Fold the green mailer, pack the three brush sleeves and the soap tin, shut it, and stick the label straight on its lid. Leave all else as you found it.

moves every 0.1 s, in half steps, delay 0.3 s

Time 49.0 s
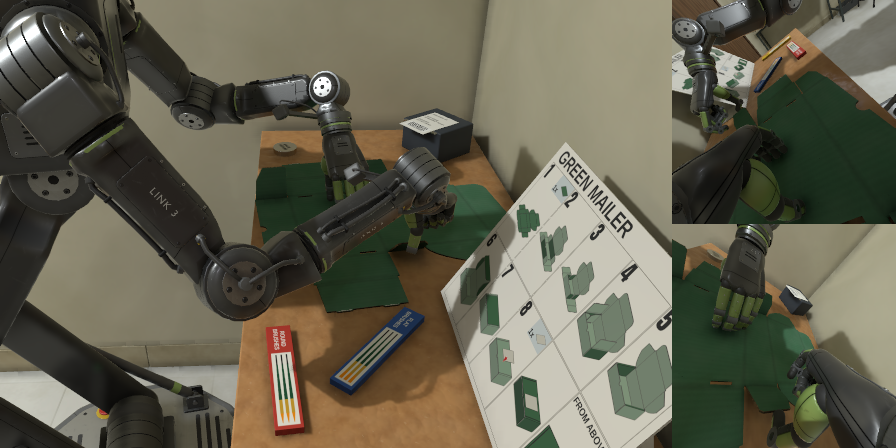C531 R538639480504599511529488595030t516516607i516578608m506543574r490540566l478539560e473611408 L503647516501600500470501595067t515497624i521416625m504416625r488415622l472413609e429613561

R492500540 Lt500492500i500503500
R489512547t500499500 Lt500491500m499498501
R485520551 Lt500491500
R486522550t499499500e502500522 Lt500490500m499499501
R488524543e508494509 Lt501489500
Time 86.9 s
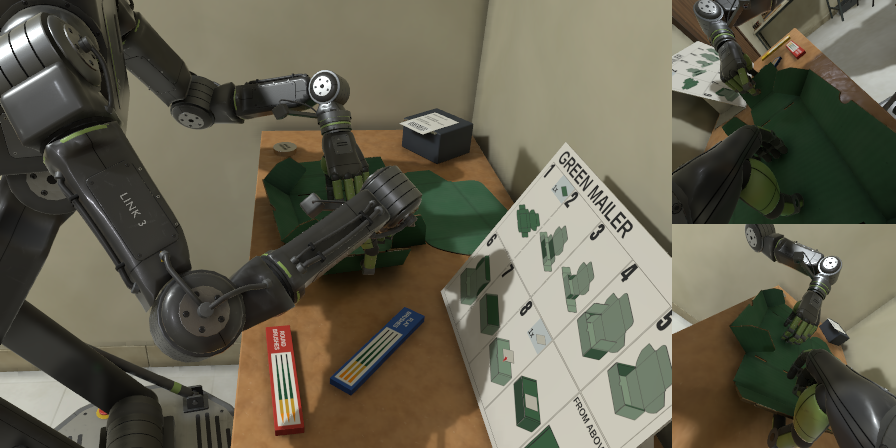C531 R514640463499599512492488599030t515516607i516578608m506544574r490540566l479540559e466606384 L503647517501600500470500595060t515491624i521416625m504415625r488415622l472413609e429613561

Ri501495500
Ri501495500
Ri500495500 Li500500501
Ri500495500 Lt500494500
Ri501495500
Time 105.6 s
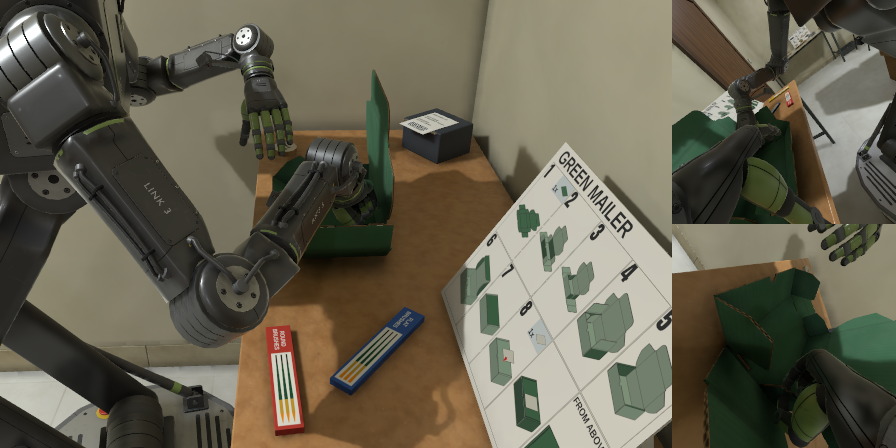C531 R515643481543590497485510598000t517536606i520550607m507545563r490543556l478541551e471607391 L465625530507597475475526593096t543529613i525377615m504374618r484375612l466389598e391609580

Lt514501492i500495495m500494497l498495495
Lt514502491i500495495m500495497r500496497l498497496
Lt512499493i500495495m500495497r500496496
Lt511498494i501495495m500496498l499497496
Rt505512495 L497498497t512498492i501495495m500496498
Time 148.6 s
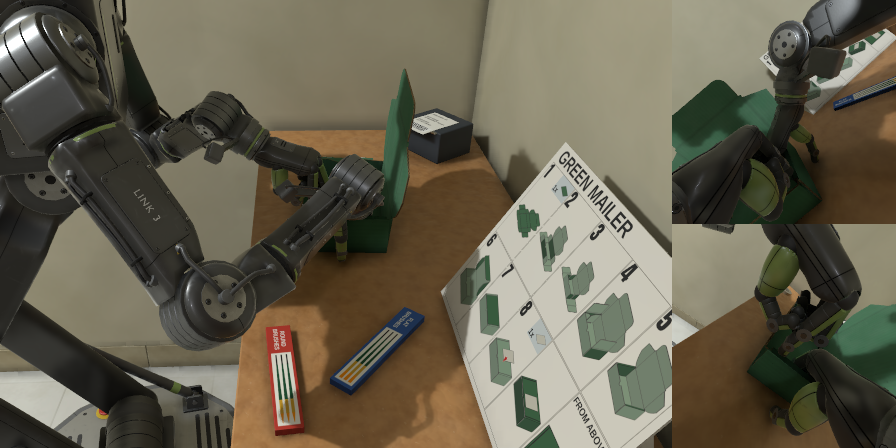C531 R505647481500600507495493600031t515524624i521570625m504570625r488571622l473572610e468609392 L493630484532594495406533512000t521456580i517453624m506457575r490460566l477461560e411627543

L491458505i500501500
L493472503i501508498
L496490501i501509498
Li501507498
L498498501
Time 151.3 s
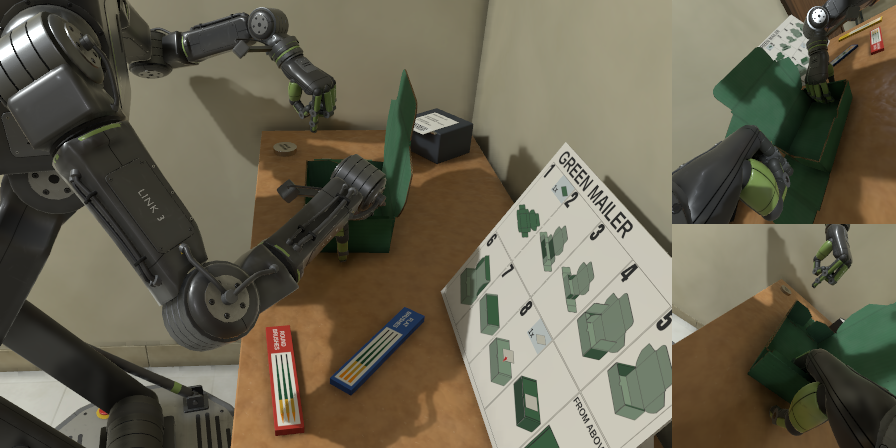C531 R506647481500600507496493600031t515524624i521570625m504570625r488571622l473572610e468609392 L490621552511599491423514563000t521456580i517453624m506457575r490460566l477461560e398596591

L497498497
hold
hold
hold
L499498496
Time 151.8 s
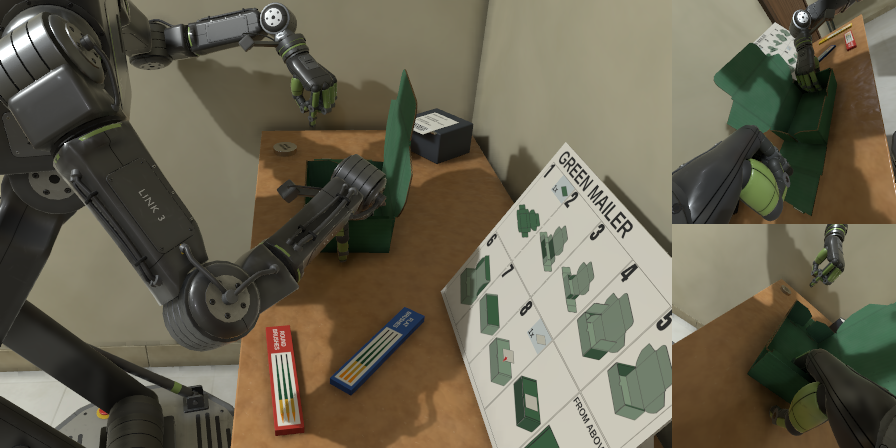C531 R506647481500600507496493600031t515524624i521570625m504570625r488571622l473572610e468609392 L489623564508599491431512572000t521456580i517453624m506457575r490460566l477461560e398593593

L501498494
hold
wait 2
R505496503500506500500t500505500i500496500m500495500r499495500l500496500
R512494508500510500500
R509494505500508500500t500505500i500496500m500495500r500494500l500495500
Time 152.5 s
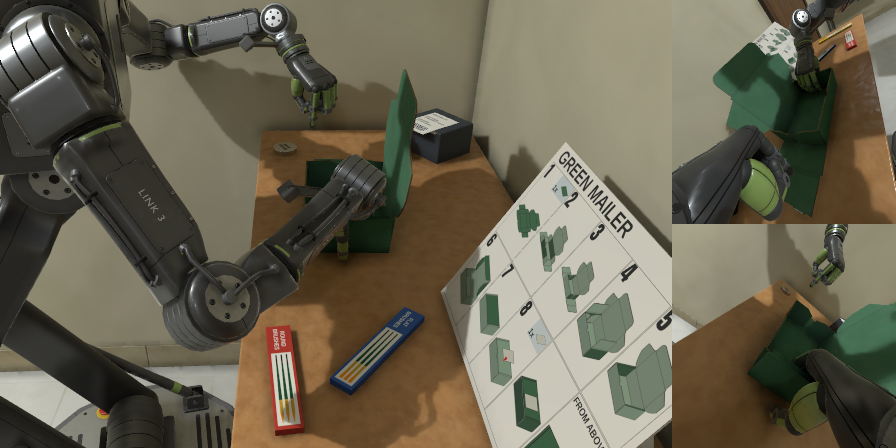C531 R506647481500600507496493600031t515524624i521570625m504570625r488571622l473572610e468609392 L489623563508599491431512571000t521456580i517453624m506457575r490460566l477461560e398594593

Rt500505500i500496500m500495500r500494500l500495500
Rt500504500i500496500m500495500r500494500l500495500
Rt500505500i500496500m500495500r500494500l500494500
Rt500505500i500496500m500495500r500494500l500494500
Rt500505500i500496500m500495500r500494500l500494500
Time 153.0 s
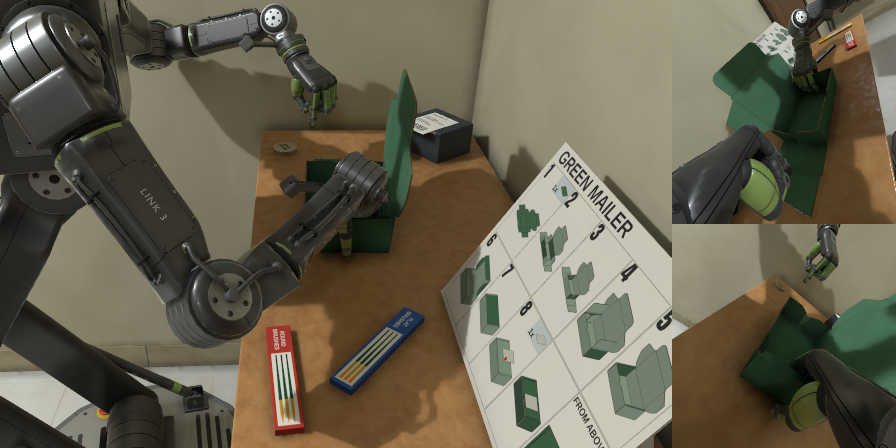C531 R508646482500600507501493600020t515530625i521565625m504564625r487564622l473567610e469610393 L489623563508599491431512571000t521456580i517453624m506457575r490460566l477461560e398594593

Rt500503500i500496500m500495500r500499499l500494500
Rt500500499i500495500m500494500l500494500
R497498497t500500499i500495500m500500499l500499499
R495498497i500495500
R495498497i500495500
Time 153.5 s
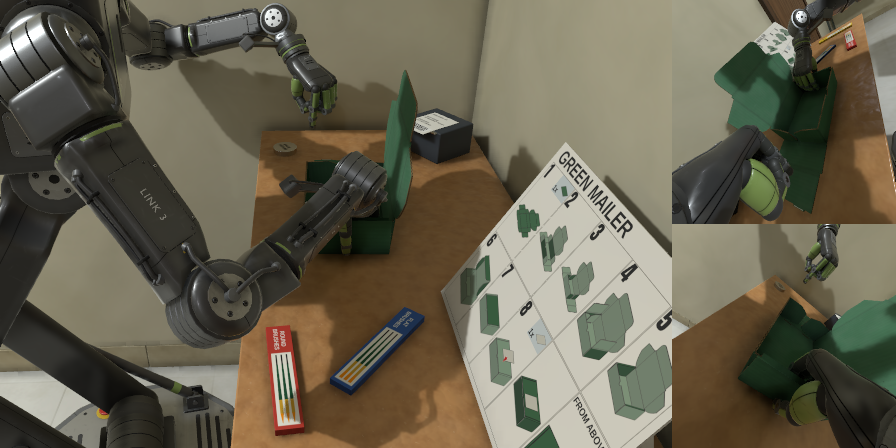C531 R507646482500600507501493600008t515535625i521559625m504557626r487557622l472558610e469609393 L489623563508599491431512571000t521456580i517453624m506457575r490460566l477461560e398594593

Rt501507498i500497499m500497500
Rt502521492i499491495m501493498r500498500
Rt504533485i499484492m501490496r501497499l500499500
Rt505535483i499482491m501490495r501496499
R501496494500496500500t504533484i498481491r501496499
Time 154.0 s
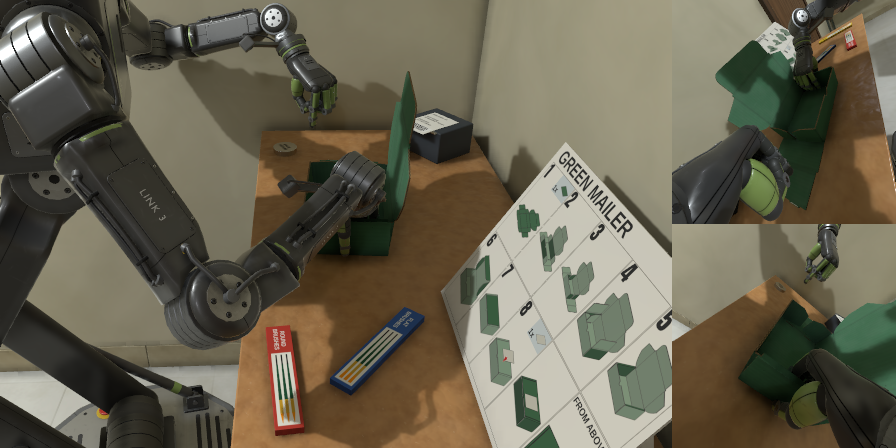C531 R507646482500600507501493600007t515533624i521554626m504556625r487558621l472557609e468610393 L489623563508599491431512571000t521456580i517453624m506457575r490460566l477461560e398594593

R504496492500490500500r500497499l501499500
R507498489500486500500i501480490
R508500488500482500500
R508500488500480500500
R507498489500480500500
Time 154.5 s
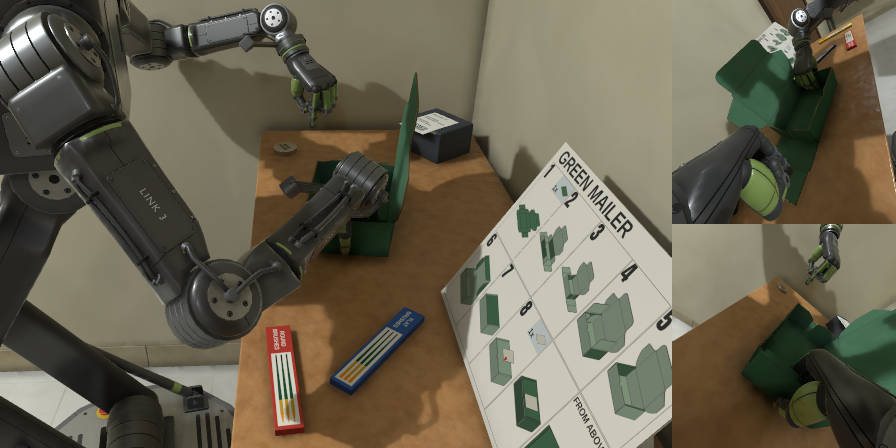C531 R507646481500600507497493600003t516537624i521555625m504554625r488554621l472556609e469609393 L489623563508599491431512571000t521456580i517453624m506457575r490460566l477461560e398594593

R507498489500482500500
R508496491500482500500
R506496492500484500500
R503498495500488500500
R502498496500492500500
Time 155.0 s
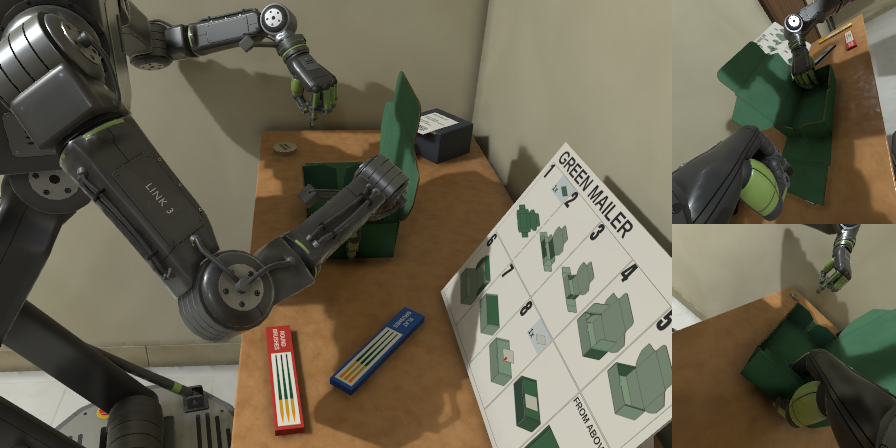C531 R510646478499600507480493598003t516537624i522555625m504554625r488554620l473556609e473607394 L489623563508599491431512571000t521456580i517453624m506457575r490460566l477461560e398594593

hold
hold
hold
Le506524485
Le512546467
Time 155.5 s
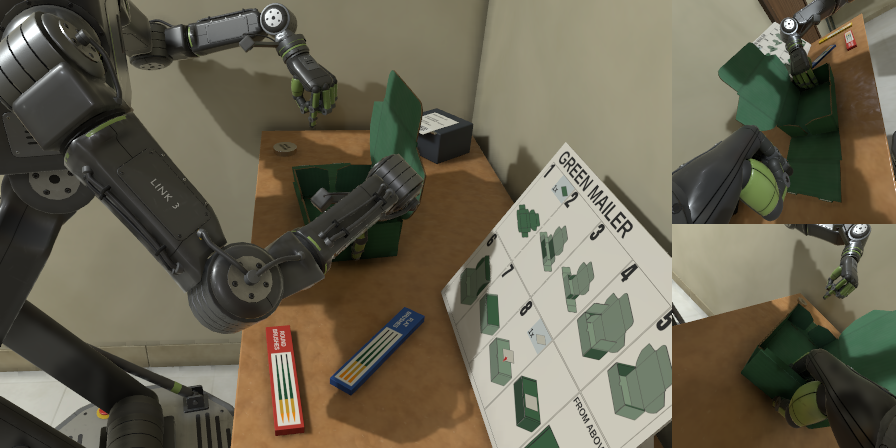C531 R511646477498600507471493595003t517537624i522555625m504554625r488554620l473556609e475605395 L489623563508599491431512571000t521456580i517453624m506457575r490460566l477461560e398594593

Le517556455
Rt501532484i497479490m500489494l500499500 Le522554451
Le525552449
Le530548448
Le533544445
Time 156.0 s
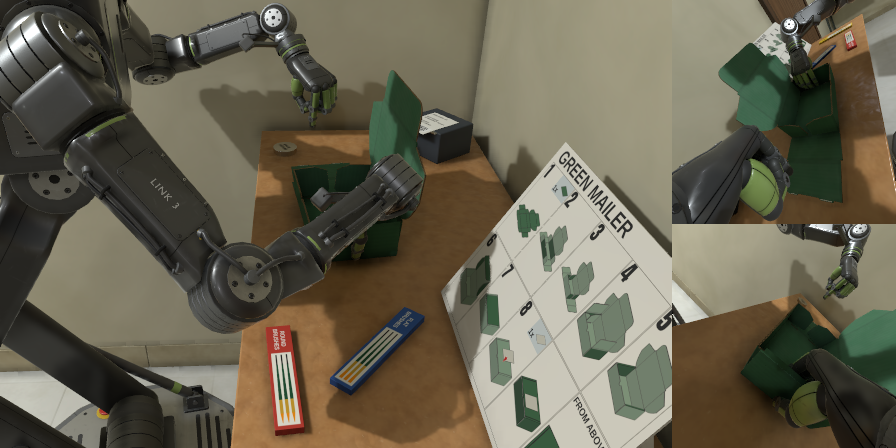C531 R511646477498600506471493595003t517537624i522555625m504554625r488554620l473556609e475605395 L489623563508599491431512571000t521456580i517453624m506457575r490460566l477461560e400602587

L499498498e531534449
Le520518471
hold
hold
hold
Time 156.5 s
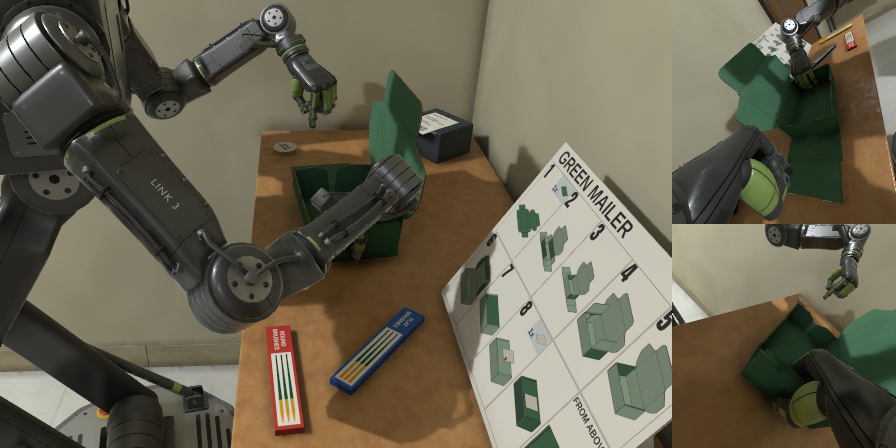C531 R511646477498600506471493595003t516537624i521555625m502554625r488554620l473555609e475605395 L489623563508599491431512571000t521456580i517453624m506457575r490460566l477461560e407614573

Lt500499501i499497501
Lt500500511i498485503
Lt497513534i497468504
Lt495541542i498454501l501500500
Lt495552530i499455497
Lt497541511i500467495
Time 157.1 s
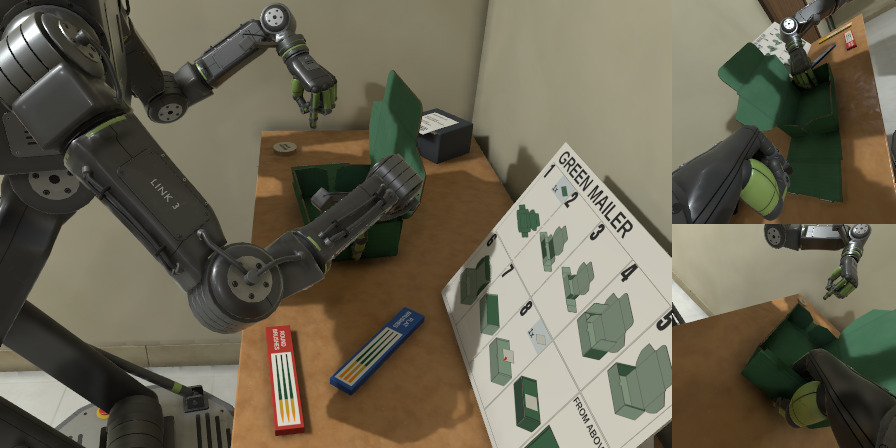C531 R511646477498600506471493595003t516537624i521555625m502554625r488554620l473555609e475605395 L489623563508599491431512571000t521456583i517450625m506457575r490460566l477461560e408615572

Rt501531485r500499500 Lt499522499
Lt500508498
Lt500504499
Rt500520492i499487494m502493496
Rt500503499i500498499m500499499r500500499
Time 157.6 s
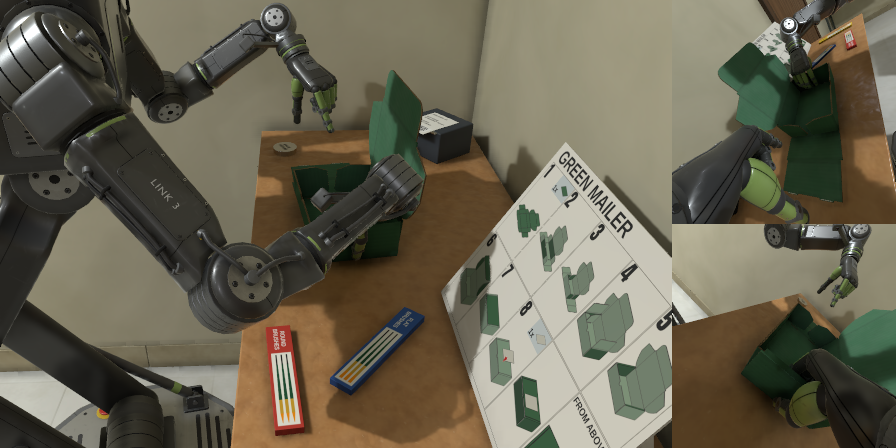C531 R511646477498600506471493595003t516537624i521555625m502554625r488554620l473555609e475605395 L489623563508599491431512571063t515507625i515399625m506457575r490460566l478461560e408614572

Rt500498500i500502500m500502500r500502500l500502500
Rt500496500i500504500m499504500r500504500l500504500
Rt500493500i500508500m499509500r500508501l500507500
Rt500480500i500521499m500520500r500515501l499520501
Rt500477500i499522500m501524500r500520501l499520501
Rt499483500i499518500l498520500
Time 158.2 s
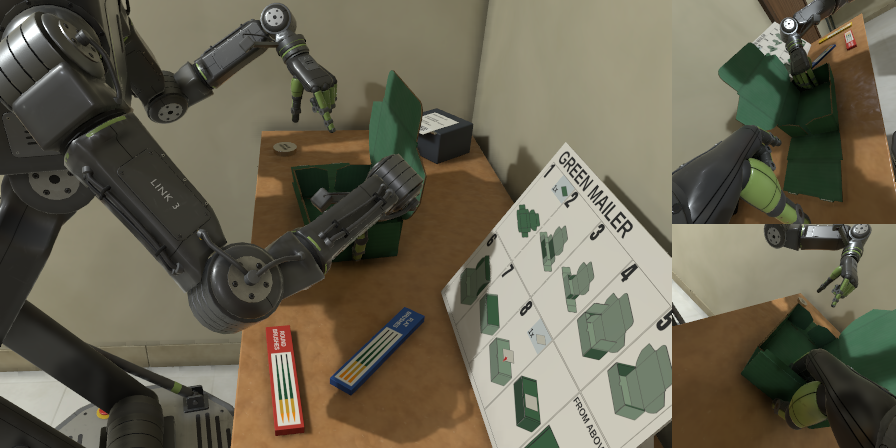C531 R511646477498600506471493595007t516534624i522557625m503556625r488555620l473556609e475605395 L489623563508599491431512571071t515512623i515396624m506457575r490460566l478462560e408614572

Rt499493500i500508500r500512500l500512499
Rm501503500r500507500
Rr500505500
hold
hold
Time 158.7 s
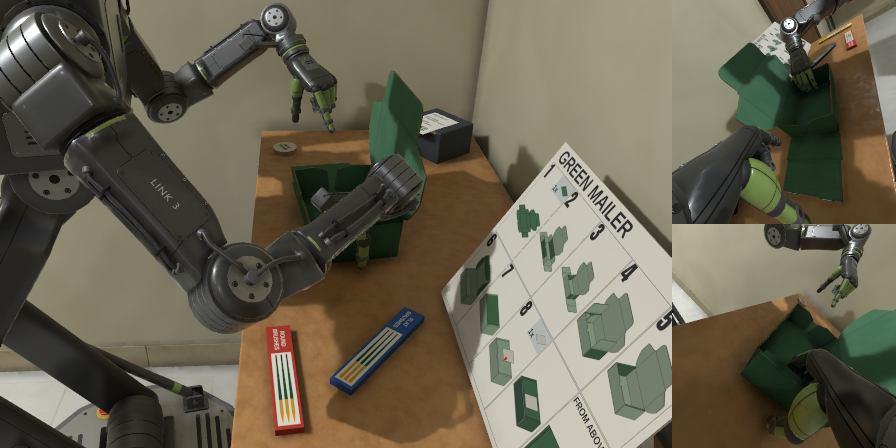C531 R511646477498600506471493595057t515511624i521583625m503582625r488579622l472583610e475605395 L489623563508599491431512571071t515512623i515396624m506457575r490460566l478462560e408614572

hold
R491498518497514500500
R485498533494524499500
R487508529496518498500
R493520516497510497500
R495516507
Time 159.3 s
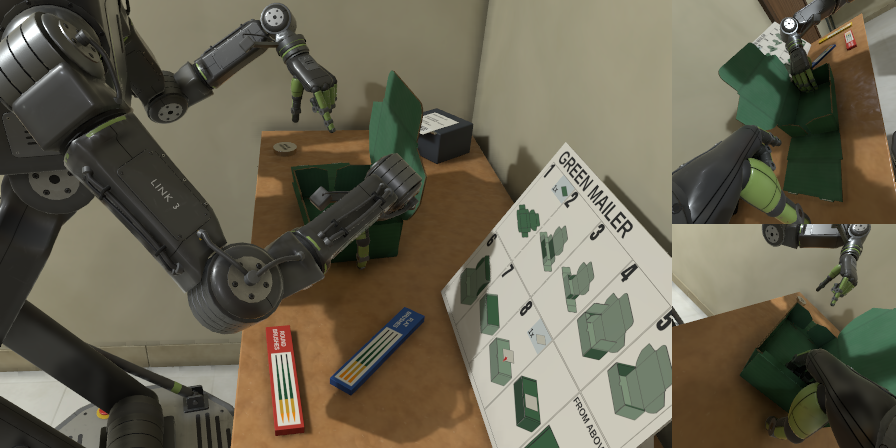C531 R511646479498600506475494597057t515511624i521583625m504583625r487583622l472585609e474606396 L489623563508599491431512571071t515512623i515396624m506457575r490460566l478462560e408614572

R497512500
Rt501502500i499502501m500501501
Ri499503501
Rt501503501
Ri499504501
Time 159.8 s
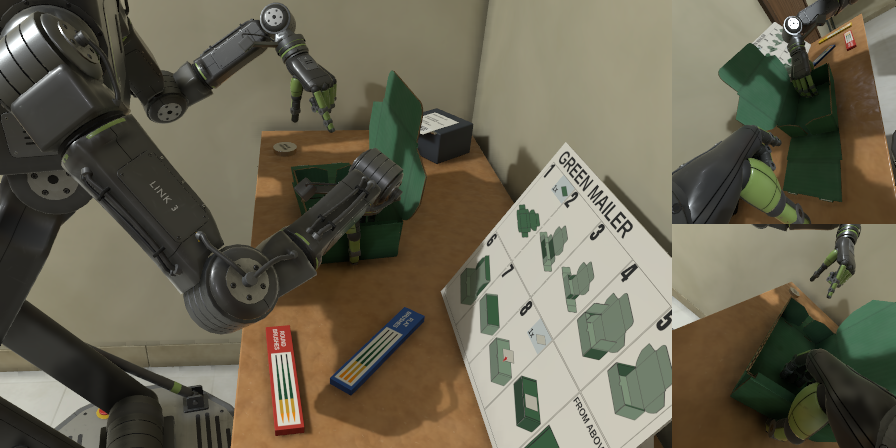C531 R509647483500600504484496599058t514509624i522581625m504583625r487583622l472585609e473607398 L489623563508599491431512572071t515512623i515396624m506457575r490460566l478462560e408614572

Rt501504501
Ri499504500m500501501
hold
Rt502504500i499505500
R497514500498500501500t501503500i500498500m500499500r500493500l500494500
Rt501511499i500491500m500497500
Rt501521497i500486498m500495499
Rt502529495i500482498m500493499
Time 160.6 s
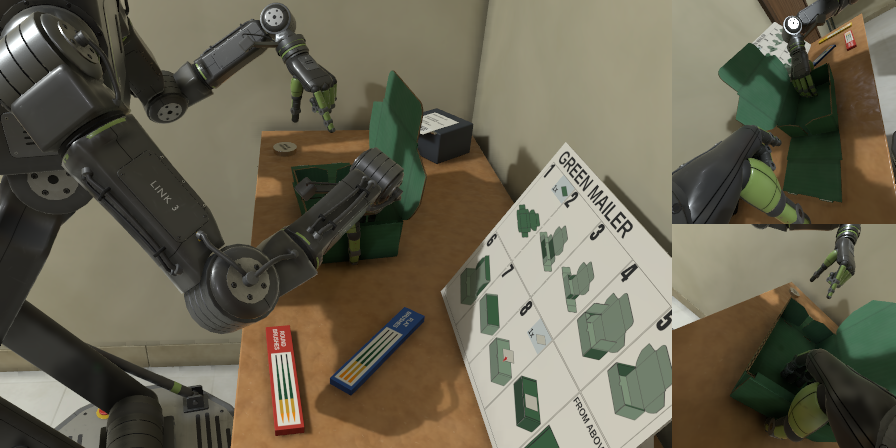C531 R509647483500600504484496599059t515509625i520584626m504583625r487583622l472585609e474607398 L489623563508599491431512571071t515512623i515396624m506457575r490460566l478462560e408614572

Rt501524496i500486498m500495499
R496512498t501518498i500490499m500495500r500495500l500495500
Rt501510499i500493500m500498500l500494500
Rt500506500i500496501m500500501
Rt500503500i500498501
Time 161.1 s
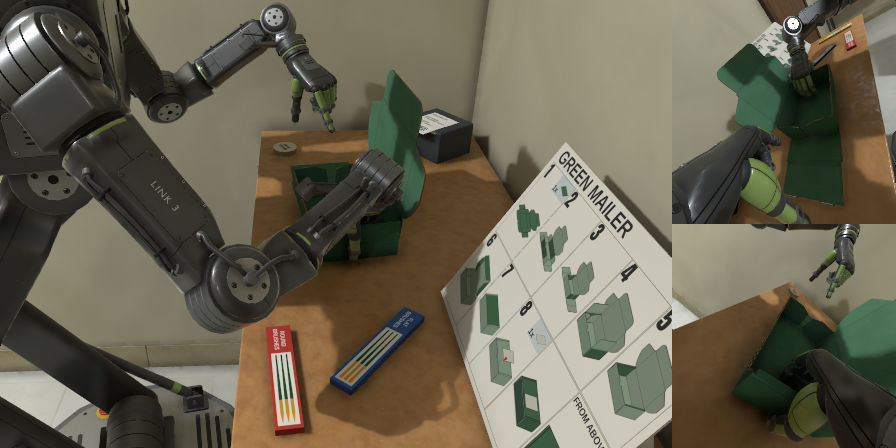C531 R509647483499600504484496599045t515516624i520577625m504576624r488577622l473579609e474607398 L489623563508599491431512572071t515512623i515396624m506457575r490460566l478462560e409614572

Rt500502500i501499500m500502501
Rt500501500i501501500
Rm500502500
Rt500499500
hold
Ri500502500
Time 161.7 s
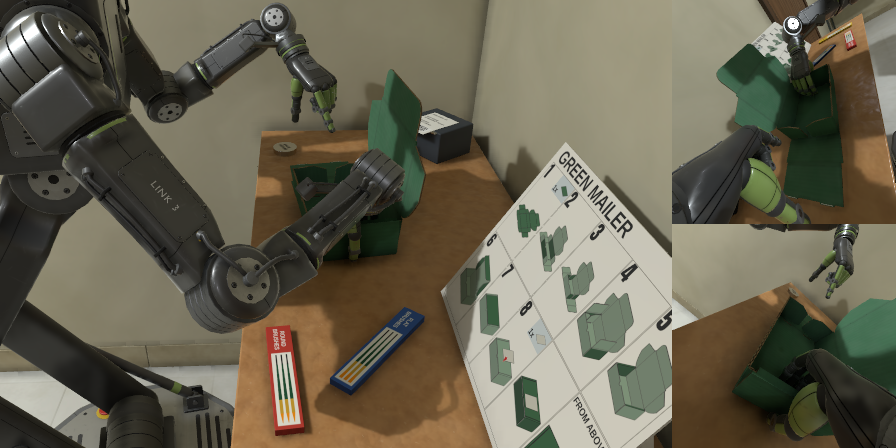C531 R509647484499600504484496599044t515516624i521574625m504575625r488572622l473573609e474607398 L489623563508599491431512571071t515512623i515396624m506457575r490460566l478462560e408614572

hold
Rt500499500
hold
Ri500502501
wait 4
Rt500499500
hold
hold
hold
R496514495 L508522501500502500500t500486501i500510501
R496516498 L515546503500504500500t500484501i500512501
R496520498 L522568505500508500500t500486499i500512500
R496522498 L523580507500508500500t500491493i500512490
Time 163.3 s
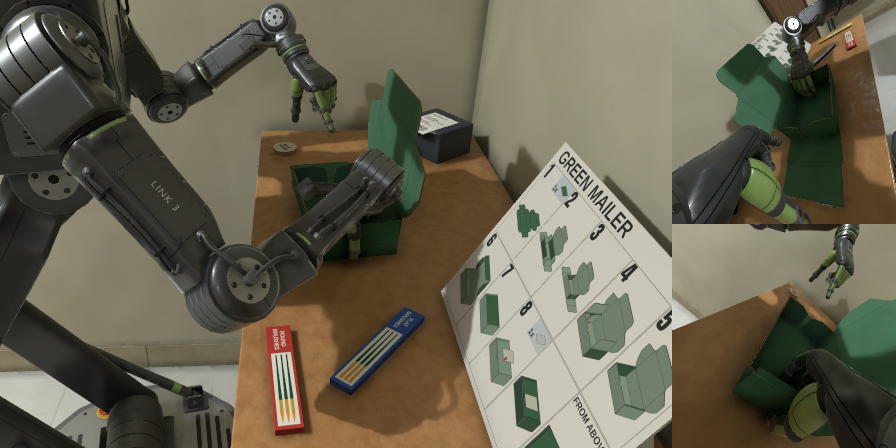C531 R509647484499600504484495599045t515515624i521574625m504576625r488572622l473573609e474608398 L490624563508599491431512572071t515512623i515396624m506457575r490460566l478462560e408614572

L519580505500506500500t501489486i501513484
L513572503502504499500t501488490i500509493m500500499l501499499
L506554501t500487497i501510499m500500497r500500498l501499498
L502538496t500498494i501501495m500499500r499500500l501500500
L502524496t498501495i501500492m500500501
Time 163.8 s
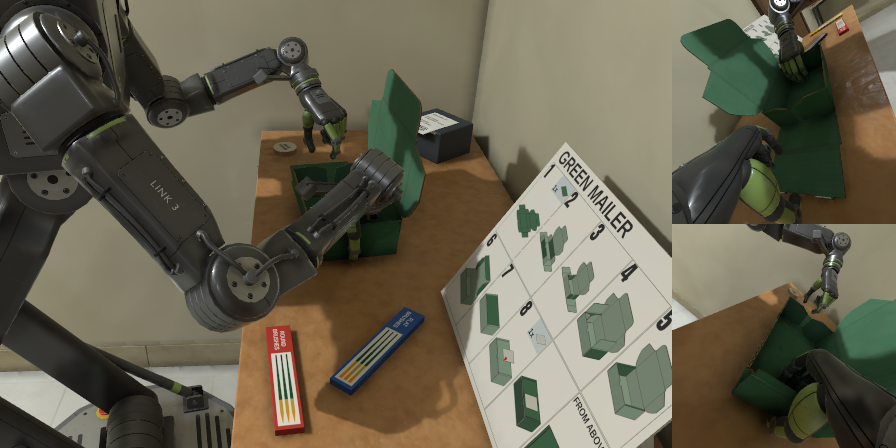C531 R509647484500600504484496599046t515513624i521572624m504576625r488572622l473573609e474608398 L495644564507599490436512576035t516488615i515420613m506457575r490460566l478462560e410616569

L501520494t498504495r500500501l500500501
L499512496t500503498
hold
L499510493t502502499
L501508489t502503499
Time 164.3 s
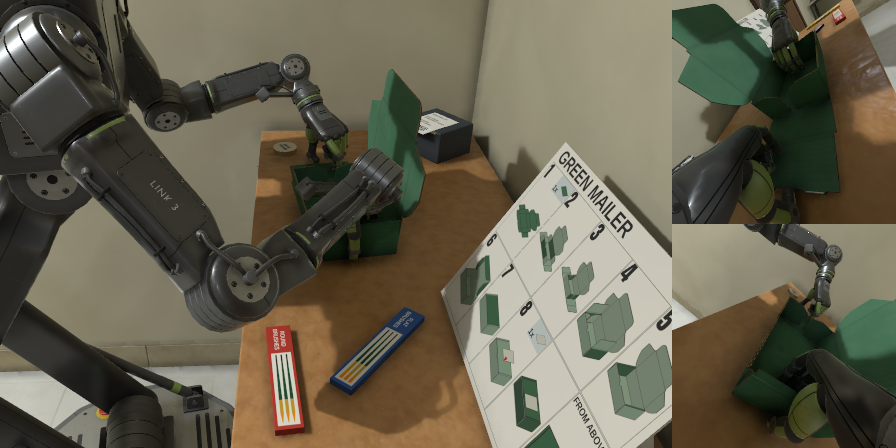C531 R509647484500600504484496599046t515513624i521572624m504576625r488572622l473573609e474608399 L496651564508599491436512576029t515483607i516422608m506457575r490460566l479461560e410617567

L503508487
L501510489t503502499
L500510484
L502510480t503501499e500510484
L502510480
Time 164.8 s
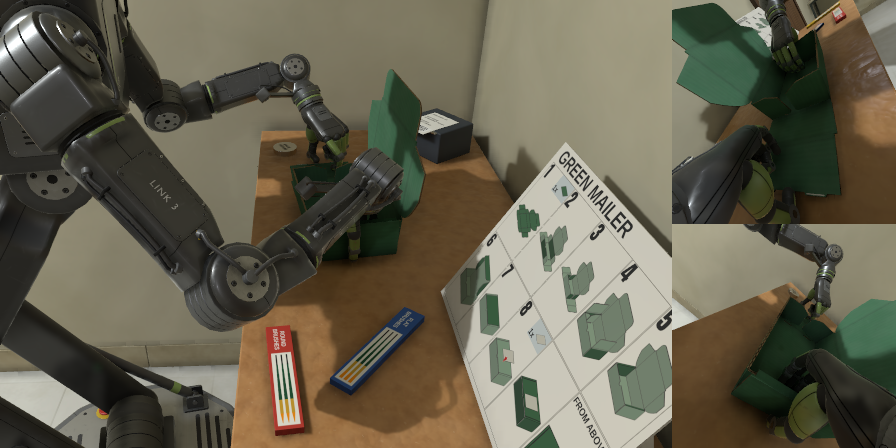C531 R509647484500600504484496599046t515513624i520572624m504576625r488572622l473573609e474608399 L496651564508599492436511576030t514485607i516422607m506457575r490460566l479461560e410618567

Lt503502499
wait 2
L498504494
L497496497t503501499
L493494516
L491494536
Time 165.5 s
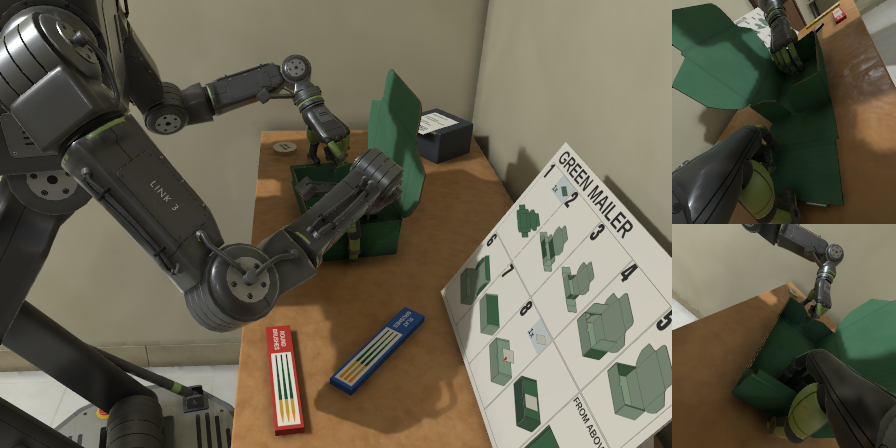C531 R509647484500600504484496599046t515513624i520572624m504576625r488572622l473573609e474608399 L497650562508599492436511576030t515485607i516422607m506457575r490460566l479461560e411618565

L493500526t498500500
L498506507
L500510497
L501510494
hold
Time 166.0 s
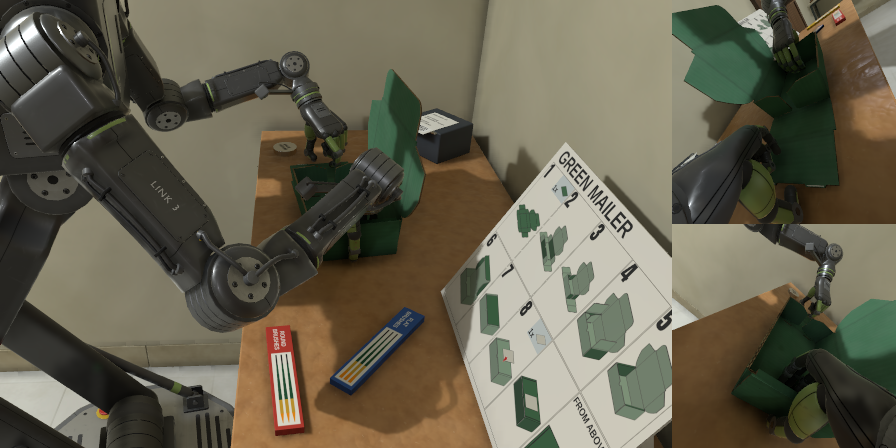C531 R509647484500600504484496599046t515513624i521572624m504576625r488572622l473573609e474608398 L495650566508599491436512576030t518484607i516422607m506457575r490460566l479461560e410617567

hold
L501506492
L503506487
L504506489
L502506493
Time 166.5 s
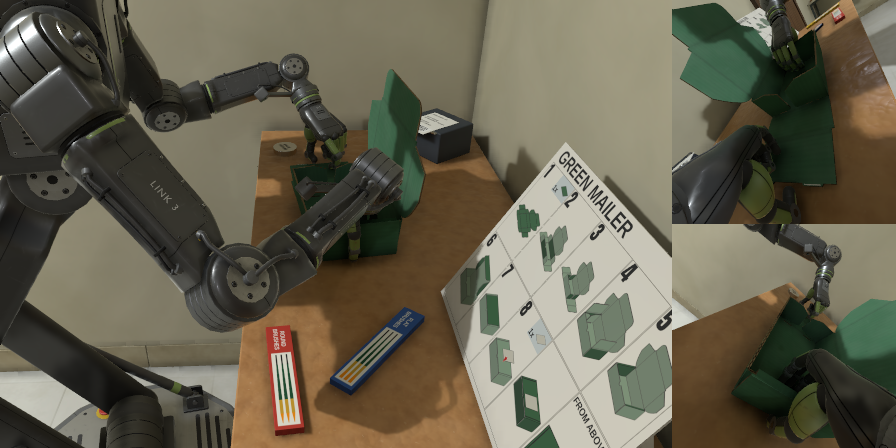C531 R509647484500600504484496599046t515513624i520572624m504576625r488572622l473573609e474608399 L495651566508599491436512576030t516484607i516422607m506457575r490460566l479461560e409617567

L502506490
L501506486
L501506486
Lt502499500
hold
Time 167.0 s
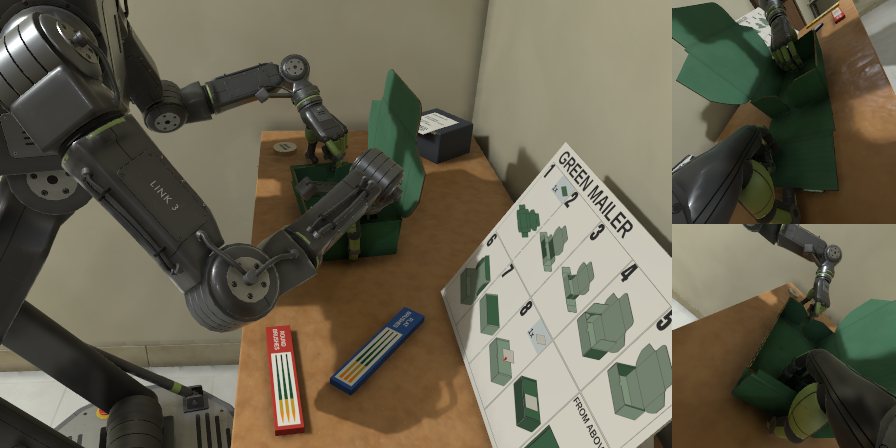C531 R509647484500600504484496599046t515513624i520572624m504576625r488572622l473573609e474608399 L495651564508599492436511576030t515485607i516422607m506457575r490460566l479461560e410618566

L502506490
Lt504498499
hold
Lt504497499
L502502490
L504500489
L504494489t504497499
L504488486
L505480483
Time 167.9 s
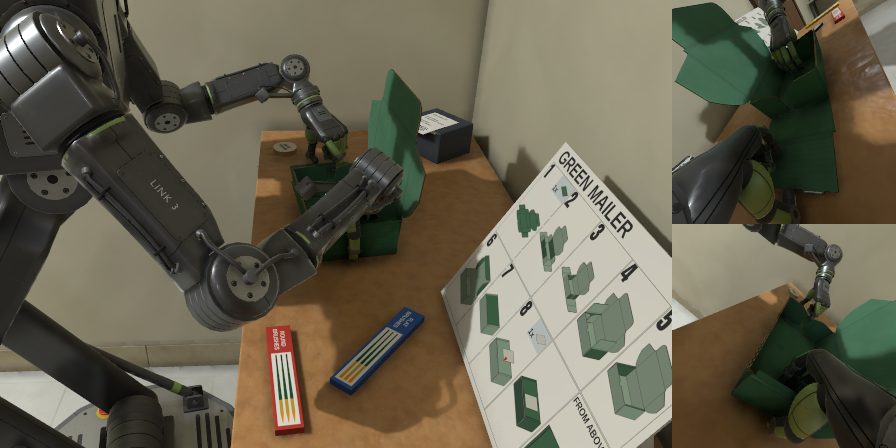C531 R509647484500600504484496599046t515512624i520571624m504576624r488572622l473573609e474608399 L495651564508599492436511576031t515485607i516422607m506457575r490460566l479461560e410618566

L503476482
L505472478t504496497
L507470474
L506468469497504500500t504495497
L505472462497512500500
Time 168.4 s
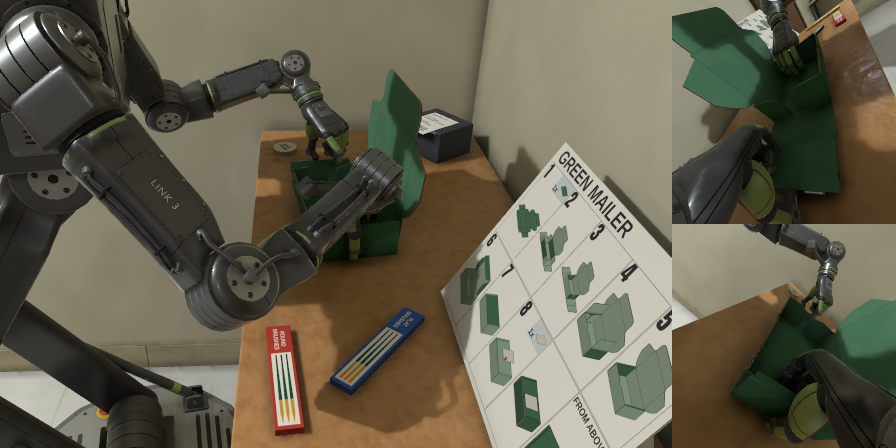C531 R509647484500600504484496599046t515512624i521570624m504576624r488572622l473573609e474608398 L496648563508599492436511576031t515486608i516422607m506457575r490460566l479461560e410618567

L503478456498520501500
L503486453498524501500
L502500455497528500500
L500512462497530500500t503499499
L499522473498520501500t502501500
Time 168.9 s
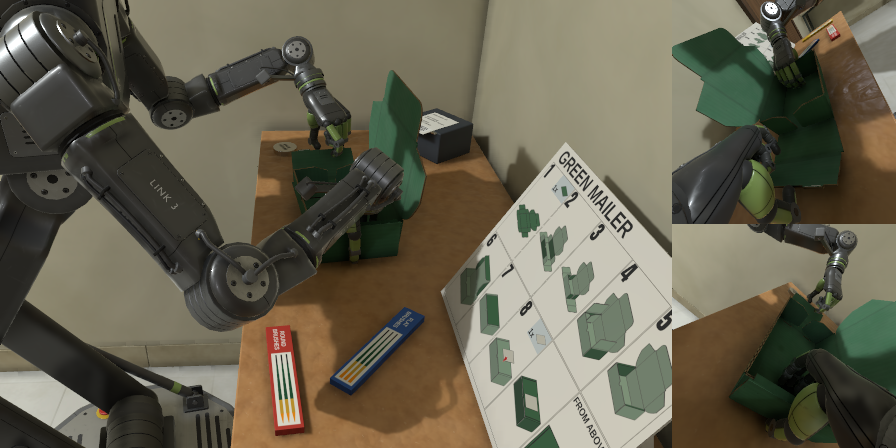C531 R509647484500600504484496599049t515509624i521570624m504576624r488572622l473573609e474608398 L496639558507599491443511581029t516483607i516422607m506457575r490460566l479461560e414616568

L499526483t502503501
L497526493497504503500t501505501
L494524499497508503500
Lt501506501
L497520493496502501500
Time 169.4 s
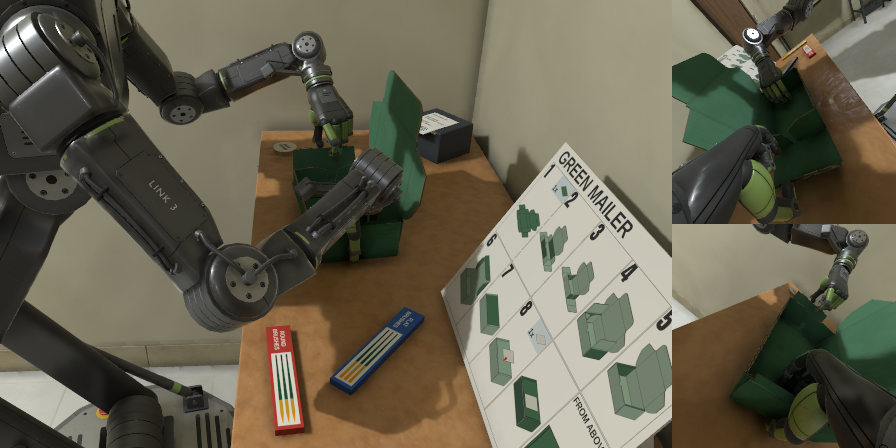C531 R509647484500600504484496599049t514509624i520571624m504576624r488572622l473573609e474608398 L497637553506599491459511591025t517479605i516422607m506457575r490460566l479461560e419614569

Lt501503500
Lt502502500
Lt502500500
hold
Lt503498499
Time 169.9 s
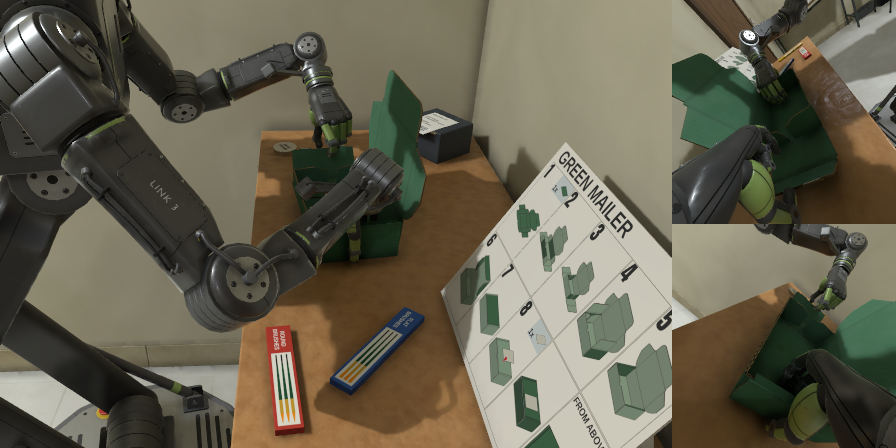C531 R509647484500600504484496599049t515509624i520570624m504576624r488572622l473573609e474608398 L496638554505599490462511592032t515486607i516422607m506457575r490460566l479461560e419613569

Lt503497499
L501508486496496501500
L502504483496492501500t503496499
L502502477
L503500475t503497499
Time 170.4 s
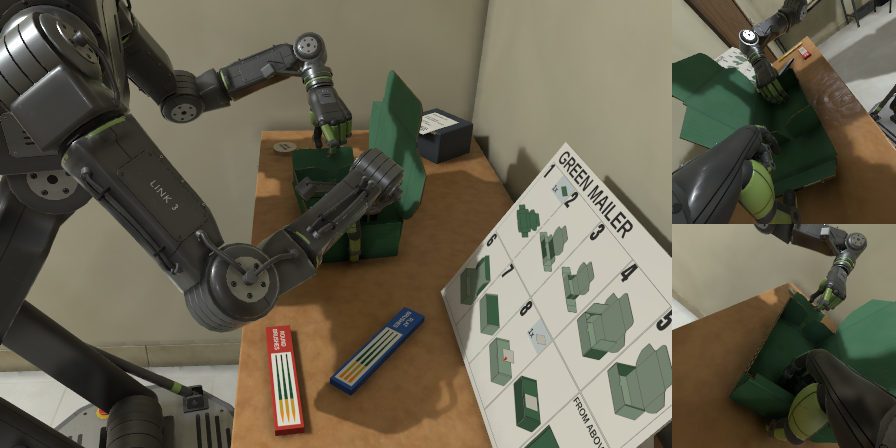C531 R509647484500600504484496599049t515509624i521570624m504576624r488572622l473573609e474608398 L496638555505599490462511592033t515487608i516422607m506457575r490460566l479461560e419613569

L503500475
L502502477
L501498486e503506487
L497492497t503501500
L495488519t501501500
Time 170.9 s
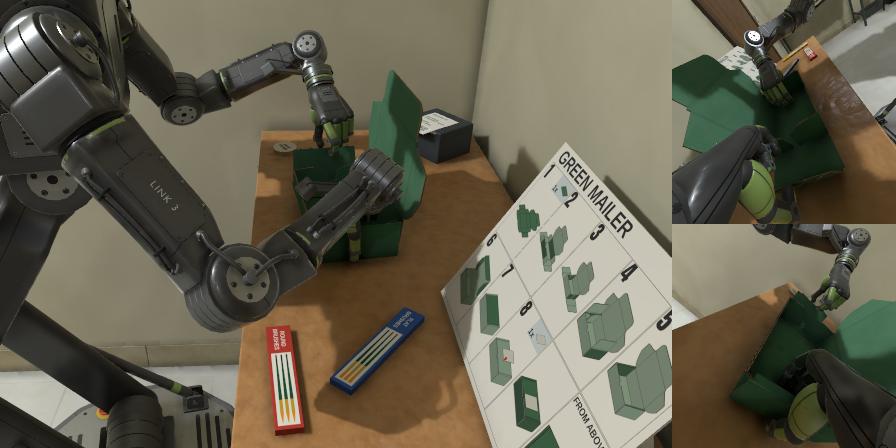C531 R509647484500600504484496599049t515509624i521571624m504576624r488572622l473573609e474608398 L497635550505599490459512591028t516482606i516422607m506457575r490460566l479461560e419614568

L490494539
L489510550t500502500
L489522550t499502500
L492516532t498501500
hold
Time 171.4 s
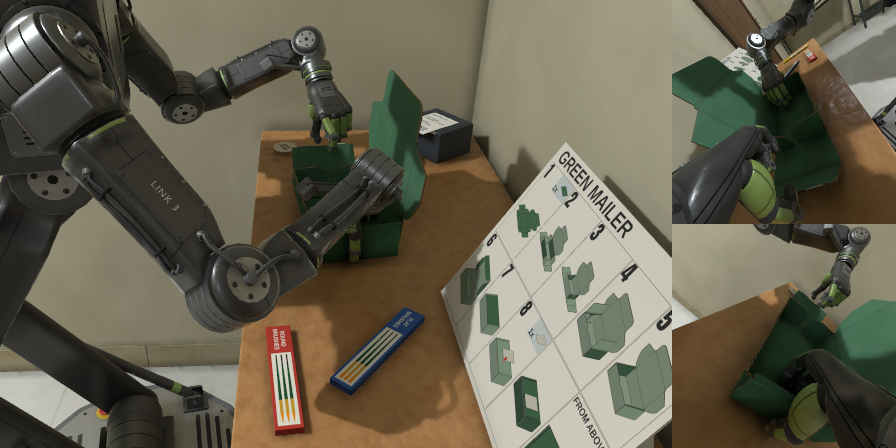C531 R509647484500600504484496599049t515509624i521571624m504576624r488572622l473573609e474608398 L496634555505599489459513590029t518483607i516422607m506457575r490460566l479461560e419613569

hold
Lt499500500
hold
hold
L503500500
hold
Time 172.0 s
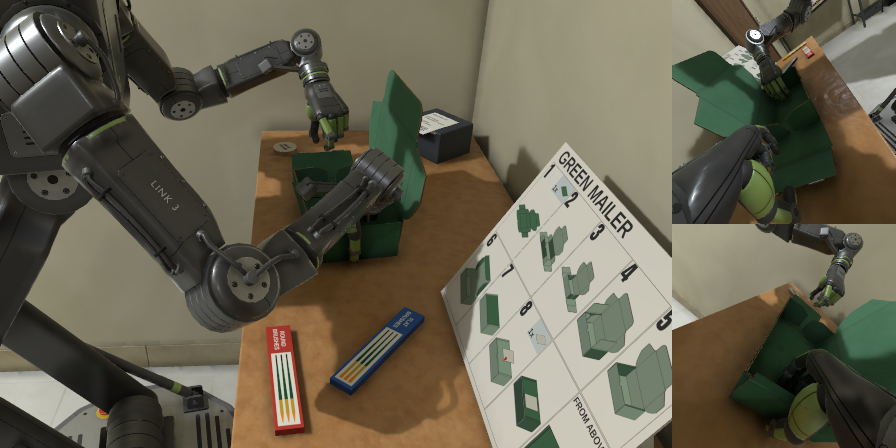C531 R509647484500600504484496599049t515509624i521571624m504576624r488572622l473573609e474608398 L494637561505599489459513590030t516484607i516422607m506457575r490460566l479461560e417612571

hold
L500502503
L498516510
L495532517
L496540514
L498540504
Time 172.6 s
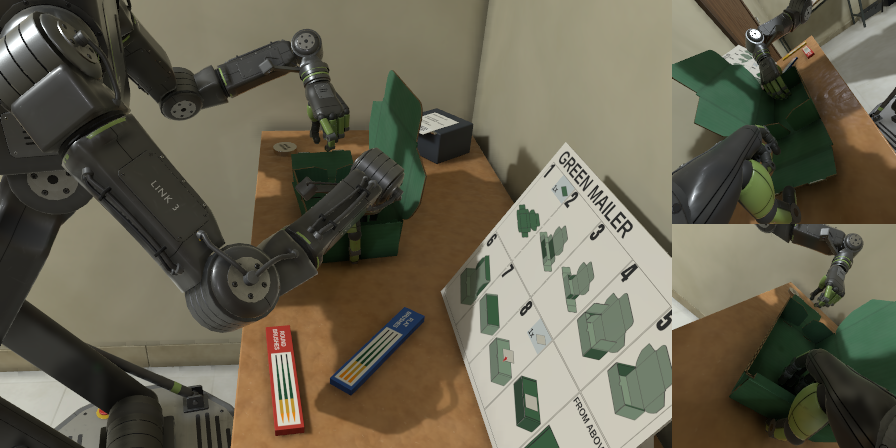C531 R509647484500600504484496599049t515509624i521571624m504576624r488572622l473573609e474608398 L495638561505599489459512590030t516484607i516422607m506457575r490460566l479461560e417612571

L502530493
L503516485
L505502478
L507492474
L506484472
